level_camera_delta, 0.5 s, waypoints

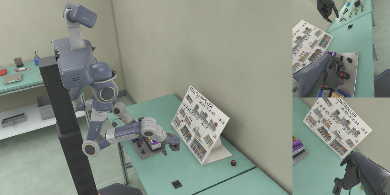R 43 843 939, 0 100 0, 89 0 46, 26, tips 15 19 124, 15 75 126, 6 43 74, -10 40 66, -21 39 60. L -134 941 1151, 2 100 2, -89 1 46, 11, tips 3 -28 125, 27 -64 125, 7 -44 70, -10 -42 62, -21 -40 57. Base. Camera 986, -5 49 87, 100 9 0

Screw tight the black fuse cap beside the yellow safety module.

R500500500t500500500i500500500m500500500r500500500l500500500 L500500500500500500489t514489497i491512497m500500500r500500500l500500500 B500500500
